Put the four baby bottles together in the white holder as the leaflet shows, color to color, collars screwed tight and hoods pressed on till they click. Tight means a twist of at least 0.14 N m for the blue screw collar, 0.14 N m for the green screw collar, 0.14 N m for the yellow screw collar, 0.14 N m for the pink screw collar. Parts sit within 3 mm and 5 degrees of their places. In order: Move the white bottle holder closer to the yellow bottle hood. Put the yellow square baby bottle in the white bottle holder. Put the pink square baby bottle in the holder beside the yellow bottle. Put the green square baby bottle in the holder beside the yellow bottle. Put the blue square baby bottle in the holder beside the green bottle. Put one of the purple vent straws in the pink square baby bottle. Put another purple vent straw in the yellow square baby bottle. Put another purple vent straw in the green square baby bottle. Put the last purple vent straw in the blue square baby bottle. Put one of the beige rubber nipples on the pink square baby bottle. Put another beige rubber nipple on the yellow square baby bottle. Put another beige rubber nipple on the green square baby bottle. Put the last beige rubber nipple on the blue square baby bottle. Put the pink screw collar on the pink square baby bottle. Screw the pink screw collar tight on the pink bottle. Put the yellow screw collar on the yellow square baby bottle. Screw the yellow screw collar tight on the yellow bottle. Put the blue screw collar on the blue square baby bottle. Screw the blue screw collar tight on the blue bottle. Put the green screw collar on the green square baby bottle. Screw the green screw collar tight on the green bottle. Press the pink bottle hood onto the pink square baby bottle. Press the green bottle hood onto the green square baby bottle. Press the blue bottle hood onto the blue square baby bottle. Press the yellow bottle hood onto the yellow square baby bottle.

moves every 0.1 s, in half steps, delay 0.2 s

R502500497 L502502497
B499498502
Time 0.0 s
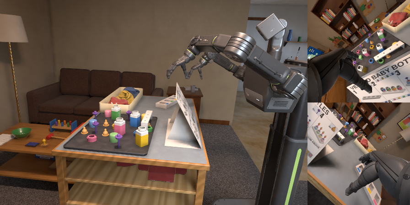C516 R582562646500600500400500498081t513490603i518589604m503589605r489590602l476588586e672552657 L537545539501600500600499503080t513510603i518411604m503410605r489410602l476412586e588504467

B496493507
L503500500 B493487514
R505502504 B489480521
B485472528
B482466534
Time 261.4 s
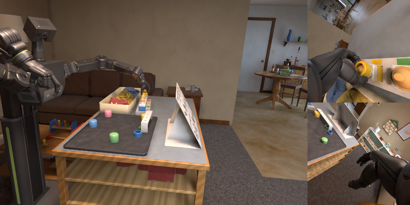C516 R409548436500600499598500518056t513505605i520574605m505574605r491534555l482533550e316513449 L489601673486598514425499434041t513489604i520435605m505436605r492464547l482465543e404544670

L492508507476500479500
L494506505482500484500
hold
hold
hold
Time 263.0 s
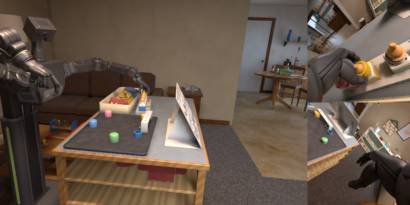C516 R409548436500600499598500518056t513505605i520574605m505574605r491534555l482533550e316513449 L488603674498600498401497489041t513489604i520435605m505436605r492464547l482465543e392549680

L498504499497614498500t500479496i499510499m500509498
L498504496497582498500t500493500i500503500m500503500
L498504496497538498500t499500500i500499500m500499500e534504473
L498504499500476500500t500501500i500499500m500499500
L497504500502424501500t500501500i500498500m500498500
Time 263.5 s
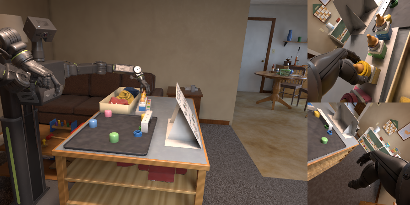C516 R409548436500600499598500518056t513505605i520574605m505574605r491534555l482533550e316513449 L489604674498600500424499565043t514491605i520435605m505436605r492464547l482465543e403555672

L496504502500390500500t500502500i500498500m500498500
L496502499500376497500t500505500i500494500m500494500r500501501l500500501e442464539
L495500496499372494500t499505500i500492500m500492500r500500503l500501503
L496498495499370494500t499503500i500495500m500494500r500502505l500501502
L500498497501370496500t499500500r500501503l501501504e521472483
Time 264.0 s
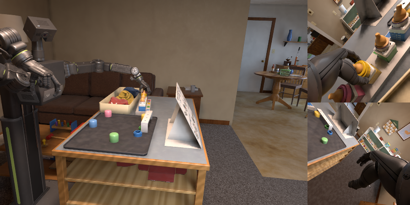C516 R409548436500600499598500518056t513505605i520574605m505574605r491534555l482533550e316513449 L488604674496600499401497512052t514495605i520429605m505430605r492464548l481465544e393549679

L500496500502370497500l500500503
L500496503504368498500r500500502
L499498502506368499500l500500501e577480433
L497500500504368501500l500500501
L497502498504376501500t500498500i500503500m500503500r500501502l501501502e590472400
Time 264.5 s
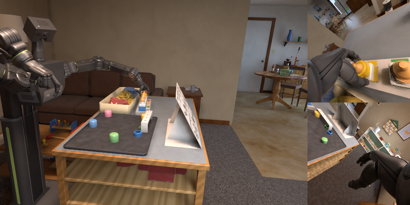C516 R409548436500600499598500518056t513505605i520574605m505574605r491534555l482533550e316513449 L488604674500600497431498428057t513496605i520426605m505426605r492465553l481466548e400545673

L497500498503410502500t500492500i500508500m500508500r500501502
L498496499504448501500t500489500i500512500m500512500
Lt500489500i500510500m500510500
L496498502502498501500t500501500i499500500m500499500
L496500502500540500500t501490499i499503499m500503499r500500499l500500499e478484526
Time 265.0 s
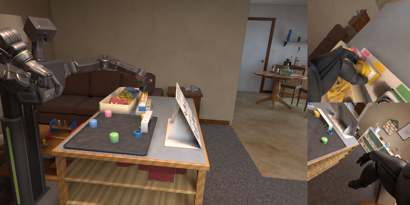C516 R410548436500600499598500518056t513505605i520574605m505574605r491534555l482533550e316513449 L488604674501600499489499401044t513490605i520433605m505433605r492466555l482467550e411542661

L497502500500582500500t502480497i499508499m500508498r500500498l500500498
L498502499499612502500t503473494i499512498m500512497r500500497e424508583
L498502499499626502500i499513498l501500498
L497500500498630499500t501474493i498515497m500514496r500500498l501500498
L497500500498632499500t501474494i498516497r500500498
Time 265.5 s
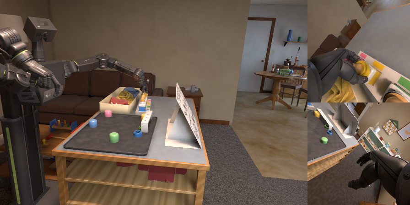C516 R409548436500600500598500518056t513505605i520574605m505574605r491534555l482533550e316513449 L488604674499600499450499413041t513488605i520434605m505434605r492466553l482467548e402542671

L498500499500632497500r500500498l500500498
L498500499500632497500i499515497r500500498l500500498
L499500502498630496500
L499500502497630498500r500499498l500499498
L499500502497632498500
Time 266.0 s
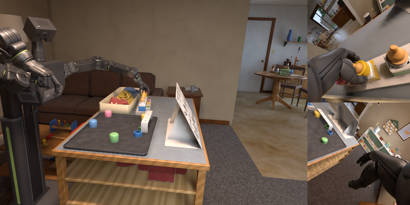C516 R409548436500600499598500518056t513505605i520574605m505574605r491534555l482533550e316513449 L488604673498600500401498490041t513488605i520435605m505435605r492467550l482467545e392548680

L500500500497626498500t501480496i499511498m499510498
L500500497495592496500t500493500i499504500m500503500r500501501l500501501
L498500496495542496500t500501500i500499500m500499500
L497500498500476497500t500501500i500499500e478488516
L496500502501422498500t500501500i500498500m500498500
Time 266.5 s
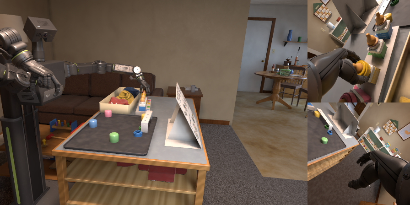C516 R410548436500600499598500518056t513505605i520574605m505574605r491534555l482533550e316513449 L488604674499600500424499565043t513490605i520434605m505434605r492466549l482467544e402554673

L496500502500390500500t500501500i500498500m500498500
L497500498498376499500t500505500i500494500m500494500r500500501l500500501
L498500496498372496500t500506500i500493500m500493500r500500503
L501500496501372496500t500504500i500495500l500500501
L501498498501370496500m500498500l500500501
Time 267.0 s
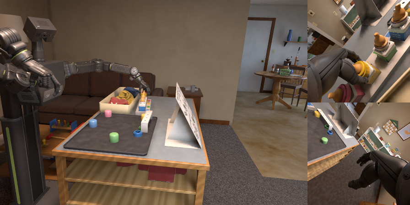C516 R409548436500600499598500518056t513505605i520574605m505574605r491534555l482533550e316513449 L488604674497600500402497521049t513492605i521430605m505430605r492467550l482467545e393550679

L502498501502370497500i499500500r500500502l500500501
L500498503502368497500t500499500l500500501
L500500503504368498500l500500501e575476432
L499500502503368500500r499499502l500500503
L497500500504376501500t500499500i500502500m500503500e589476402
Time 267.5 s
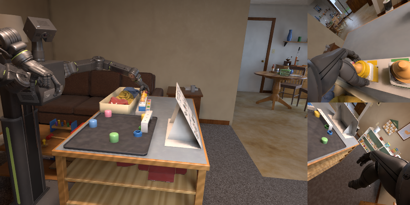C516 R409548436500600499598500518056t513505605i520574605m505574605r491534555l482533550e316513449 L488604674499600498425498434058t513496605i520426605m505425605r492467553l482467547e397546676

L497498498502410501500t500494500i500508500m500508500
L497496498503450500500t500490500i500512500m500512500e540484448
L496498499502478501500t500490500i500511500m500511500
Lt500499500i500505500m500499500
Lt500492499m500503499r500500499
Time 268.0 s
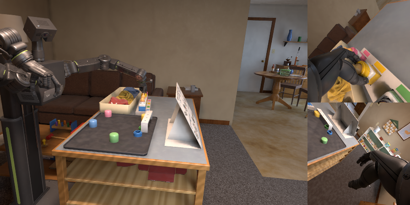C516 R410548436500600499598500518056t513505605i520574605m505574605r491534555l482533550e316513449 L488604674501600499490499401045t513491605i520433605m505433605r491466555l482467550e411542661

Lt502481497i499507498m499508497r500500497l501499498
Lt502473494i499511497m499513496
Lt502475495
Lt502474494i499514497m500515496r500500498l500500498
Lr500500498
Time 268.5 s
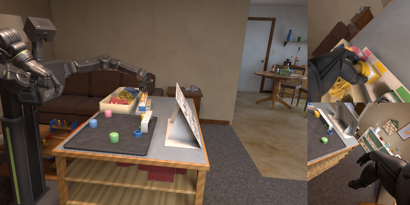C516 R409548436500600499598500518056t513505605i520574605m505574605r491534555l482533550e316513449 L488604674500600499493499400041t513489605i520435605m505434605r491466553l482466548e413542659

L499500502500522500500r500500498l500500498
L499500502500562500500
L497502500500600500500t502473494i498513498r500500498l500499498
L496502499498622499500e418518591
L497502498498630499500
L497502500498632499500m500513497r500499498l500499498
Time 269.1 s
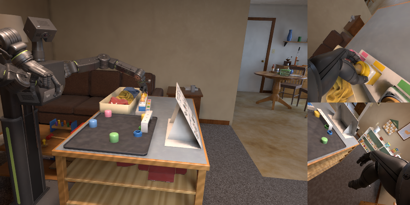C516 R410548436500600500598500518056t513505605i520574605m505574605r491534555l482533550e316513449 L488604674499600499467499406041t513489605i520436605m505435605r491466550l482466545e407541665

L498502499500632497500
L497502500500632497500
L497502500500632497500
L498500503497630498500t500474493i499514497m500514496r500499499
L500500503497630498500
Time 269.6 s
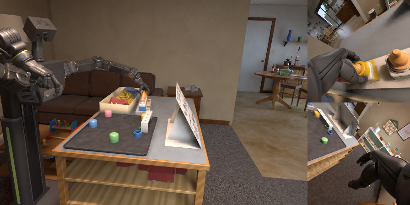C516 R409548436500600499598500518056t513505605i520574605m505574605r491534555l482533550e316513449 L488604673498600500402498480041t514489605i520436605m505435605r492465547l481465543e392548679

L500500503497632498500
L498500499496610495500t500486498i499507499m500507498
L498502496495570496500t500499500i500499500m500500501r500501500
L497502498497510498500t500501500m500499500
Re502498501 L497502500500448500500t500501500i500498500m500498500e462478529
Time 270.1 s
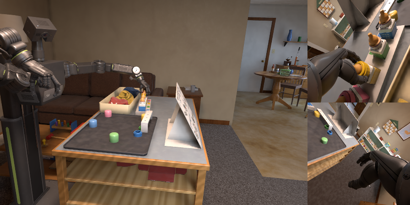C516 R409548436500600499598500518056t513505605i520574605m505574605r491534555l482533550e316513449 L488604674499600501422499562042t514489604i520436605m505435605r492464547l481465542e401554673

L496502502500404500500t500501500i500498500m500498500
L496502499500380500500t500502500i500497500m500497500
L497502498500374497500t500506500i499492500m500493500r500500503l500501503
L499500494498372496500t499505500i499493500r500501503l500501502
L501498496499370494500t499503500r500501506l501502504
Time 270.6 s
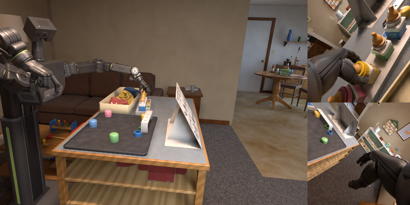C516 R409548436500600499598500518056t513505605i520574605m505574605r491534555l482533550e316513449 L488605674497600501404497529047t514492604i521432605m505431605r492465547l481465542e394550678

L501498498501370496500t499500500i500499500m500499500l500501502
L502498501502368497500l501502503
L500498503504368498500r500500502l501501502
L499500502503368500500l501501502e583486425
L497502500503368500500r500500502e588484409
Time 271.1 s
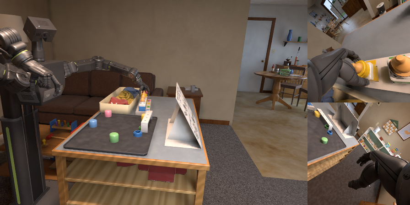C516 R409548436500600499598500518056t513505605i520574605m505574605r491534555l482533550e316513449 L488605674499600498419498442058t513496605i520426605m505425605r492467553l482467547e396545677

L497500498502390501500t500494500i500506500m500506500l500499502e579478407
L497498498503430502500t500489500i500511500m500511500
L497496498502466501500t500488500i500512500m500512500
L496500499502488501500t500497500i500501500m500501500
L497502500502518501500t501488498i499503499m500504498r500499498l500500499
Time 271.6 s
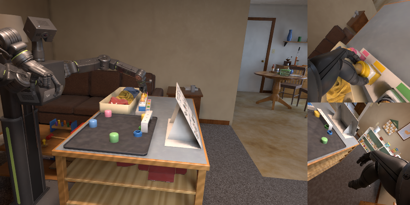C516 R410548436500600499598500518056t513505605i520574605m505574605r491534555l482533550e316513449 L488605674501600499488499401047t513491605i520431605m505431606r492467556l482467550e411542661

L499502502500562500500t502478496i499508499m500508497r500500497l500500498e463484542
L498502499500600500500t502475494i499512498m500512496e435498574
L497502500498620499500t501477495m500512497r500500498l501500498e419520589
L497500500498628499500t501475494i499515498m500515497r500500498l501500498
L499500502498632499500r500500498
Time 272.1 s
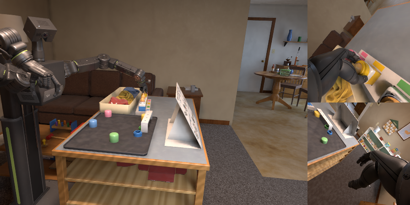C516 R409548436500600500598500518056t513505605i520574605m505574605r491534555l482533550e316513449 L488605674500600499458499409041t514487604i520434605m505433605r492467553l482467548e404542669

L499500502500632497500t501474494i498514498r500500498l500500498
L497500500500632497500
L497500500500632497500m500513496r500500498l500500498
L499500502500632497500
L500500503498632496500
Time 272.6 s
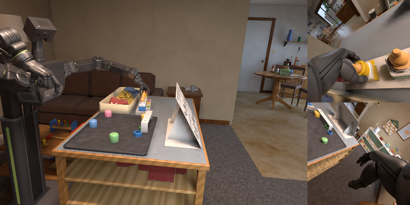C516 R409548436500600499598500518056t513505605i520574605m505574605r491534555l482533550e316513449 L488605673498600499404498471041t513488605i520435605m505434605r492467550l482467546e393547679

L500500503497632498500r500499499l500499499
L498500499495610496500t500486498i500507499m500507499
L498500496495570496500t499500500i500501500m500500501r500500501l500500501
Re503498500 L498500496497510498500t500501500i500499500m500499500r500501501l500501501e506496495
L497500500500448500500t500501500i499498500m500499500
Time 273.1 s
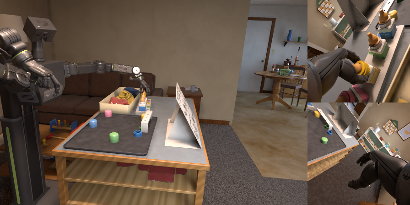C516 R409548436500600499598500518056t513505605i520574605m505574605r491534555l482533550e316513449 L488605674498600501422498562042t514488605i520434605m505434605r492466549l482466544e401554673

L498502503500402500500t500501500i500498500m500498499
L497502500500380497500t500502500i500497500m500497500
L500500497498374496500t500507500i500492500m500493500r500500502l500500501e463460522
L499500494498372496500t499505500i500494500l501501502
L500498497500372497500i500497500m500497500r499499504l501501502e513478490
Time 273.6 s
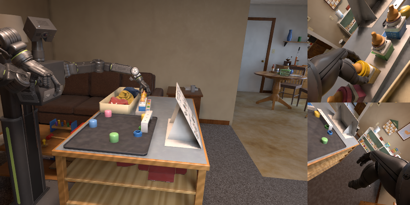C516 R409548436500600499598500518056t513505605i520574605m505574605r491534555l482533550e316513449 L488605674497600501402497520049t514492605i520431606m505430605r492467550l482467545e393549679

L500498500502370497500
L500498503502368497500r500499503l500500502
L500498503502368497500r500500502e574482441
L499500502504368498500t500499500
L497500500504368501500l500500501e590480406
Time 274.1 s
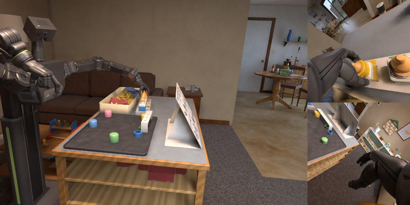C516 R409548436500600499598500518056t513505605i520574605m505574605r491534555l482533550e316513449 L488605674499600498419498442058t513496605i520426606m505426605r492466554l482468548e396546677

L496500499503390502500t500496500i500505500m500506500l500499501e579478407
L497498498502430501500t500491500i500510500m500511500
L498496499503466500500t500489500i500511500m500512500
Lt500490500i500505500m500505500
Lt500498499m500502499
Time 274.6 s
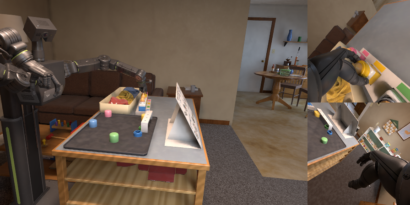C516 R410548436500600499598500518056t513505605i520574605m505574605r491534555l482533550e316513449 L488605674501600499490499401045t513491605i520433606m505433606r492466555l482467550e412542660

Lt501487498i499506499m500507498r500500499l500500499
Lt502478496i499511498m500512496r500500497l500500498
Lt502474495i499512498m500513496l501500498
Lt502473494i499514497m499515496l501499498
Li498514497r500500498l501499498
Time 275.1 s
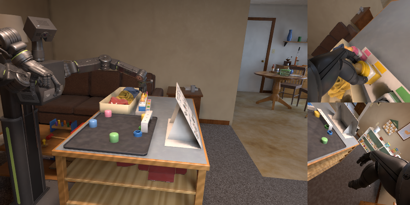C516 R409548436500600499598500518056t513505605i520574605m505574605r491534555l482533550e316513449 L488605674501600500493500400042t513489604i520435605m505434605r492466554l482467549e412542660

L497500500500506500500r500500498l500500498
L499502502500546500500t503473494m500514496r500500498l500500498
L497502500499590502500
L498502499497624500500r500500498l500500498e418514591
L497500500498640499500
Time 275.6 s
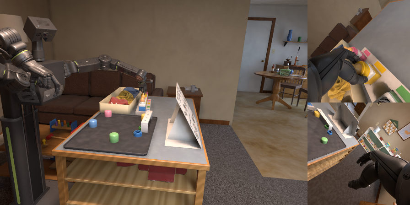C516 R409548436500600499598500518056t513505605i520574605m505574605r491534555l482533550e316513449 L488605674500600500486500401041t513489605i520436605m505435605r492466551l482466545e411542661

L498500499498644499500
L498500499500640497500t500473493r500499499l500499499
L498500499500616497500
L497500500499586494500
L499500502498564496500
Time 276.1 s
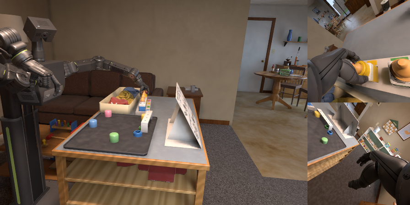C516 R409548436500600499598500518056t513505605i520574605m505574605r491534555l482533550e316513449 L488605673498600499408498461040t514489605i520436605m505435605r492466548l482466543e394547679

L497500500500554497500t500473494r500499499
L497500500498552499500
L498500499498550499500
L498500499498550499500
L498500499500550500500
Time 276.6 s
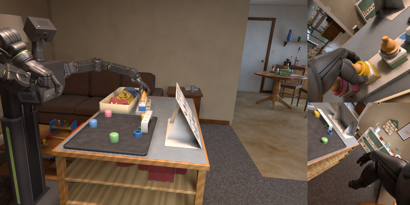C516 R409548436500600499598500518056t513505605i520574605m505574605r491534555l482533550e316513449 L488605674499600500400499503041t514489605i520436605m505435605r492465547l482465543e392549680

L498500499501552498500t497473494r499499499
L498500499500550500500e526508482
L498500499498542499500
L497500498498532499500t495473493
L497500498501524498500
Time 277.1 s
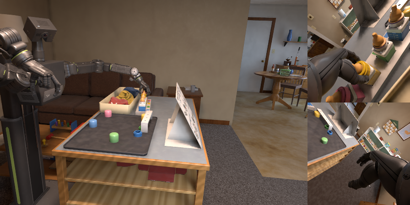C516 R409548436500600499598500518056t513505605i520574605m505574605r491534555l482533550e316513449 L488605674499600500407499537040t516489605i519436605m504436605r491464547l482465543e395552678

L497500500500494500500t492473493
hold
Lt489473493
hold
hold
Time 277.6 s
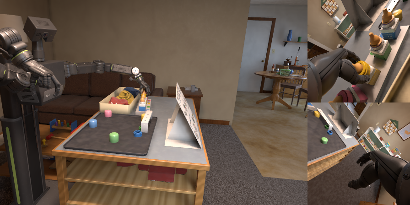C516 R409548436500600499598500518056t513505605i520574605m505574605r491534555l482533550e316513449 L488605674499600499411499545040t517489604i519436605m504437605r491464547l482465543e396552677

Lt494482497i500509499m501508498
Lt498496500i500502500m500502500
Lt500501500i500499500m500499500
Lt500501500i500499500m500499500
Lt499501500i500498500m500498500
L498500499500502500500t499502500i500498500m500498500
Lt498506500i500494500m500493500r500500501l500500501
Lt497508500i500490500m501489500r501503503l501502502
Lt497506500r500502505l500501504
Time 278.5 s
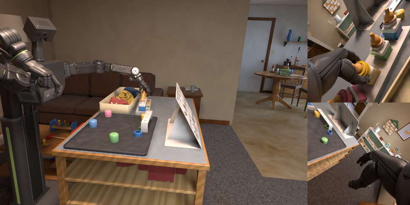C516 R409548436500600499598500518056t513505605i520574605m505574605r491534555l482533550e316513449 L488605674499600499410499544046t517492605i519433605m504434606r491464547l482465543e396552677

L497502500t498502500i501495500r500501503l500501503
Lm501499500r500500502
Lt499499500r500499503l501500501
L497496500l501500501
L498478499r500500503l500500501
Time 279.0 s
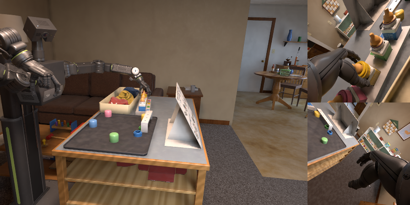C516 R409548436500600499598500518056t513505605i520574605m505574605r491534555l482533550e316513449 L488605673499600499410499544063t513499605i520423606m505423606r491466551l481467547e396552677

L497456490l500500501
L499432469l500500501
L498422440l500500501
L496430406500502500500l500500501
L496450381500504500500e505468494
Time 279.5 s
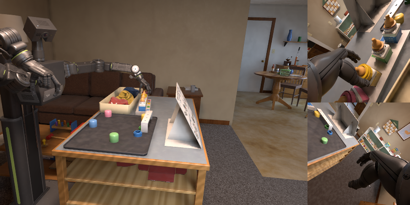C516 R409548436500600499598500518056t513505605i520574605m505574605r491534555l482533550e316513449 L489599672499600499410499544063t513499605i520423606m505423606r492466555l482467548e395550678

L495474365500506500500l501500501e509472489
L495492360e518478483
L496506358500504500500e526482477
L494512357498504499500e532484472
L494514357498504499500e541484463
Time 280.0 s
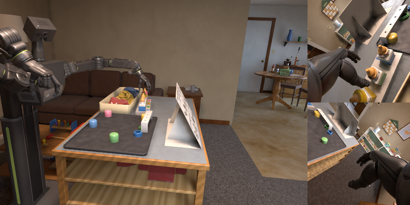C516 R409548436500600499598500518056t513505605i520574605m505574605r491534555l482533550e316513449 L488589646499600500411499546063t513499605i520423606m505423606r492466555l482467550e397544676

L493516355497504500500e546486457
L493516355499506502500e549484449
L493518355e554482440
L493518355498504499500e552482436
L493518355498504499500e553484427
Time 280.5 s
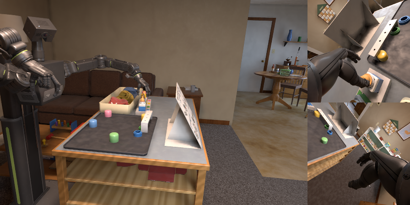C516 R409548436500600499598500518056t513505605i520574605m505574605r491534555l482533550e316513449 L488592616499600500413499549063t513499605i520423606m505423606r492466555l482467550e407541666

L491518357498504499500e554486420
L493516358500504500500
L494516357500504497500
L496516355500506497500
L496518355e543500392
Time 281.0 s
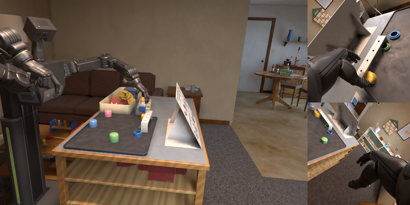C516 R409548436500600499598500518056t513505605i520574605m505574605r491534555l482533550e316513449 L487596585499600500414499551063t513499605i520423606m505423606r492466555l482467550e418538650

L496516358498504499500e539500384
L496520358498504499500
L496526361498504499500
L496540368498504499500
L495552385498504499500
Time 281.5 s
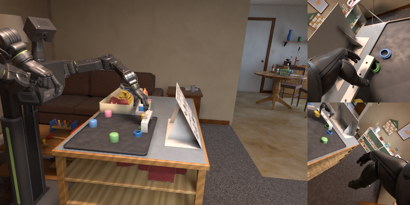C516 R409548436500600499598500518056t513505605i520574605m505574605r491534555l482533550e316513449 L487599558499600500416499554063t513499605i520423606m505423606r492466555l482467550e425539631

L496564416e507540412
L497566448
L497558475
L497542490
L498524499
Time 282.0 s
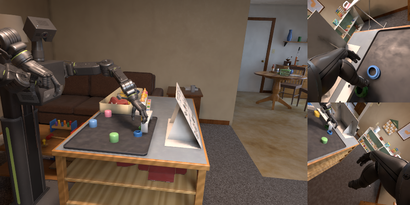C516 R409548436500600499598500518056t513505605i520574605m505574605r491534555l482533550e316513449 L486609536499600500417499556063t513499605i520423606m505423606r492466555l482467550e428547611

L499514502
hold
hold
hold
hold
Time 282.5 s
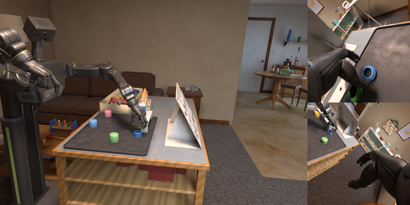C516 R409548436500600499598500518056t513505605i520574605m505574605r491534555l482533550e316513449 L486615534499600500417500556063t513499605i520423606m505423606r492466555l482467550e428550609

hold
hold
L499500504
hold
hold
L498500503
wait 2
L494518501
L493534500
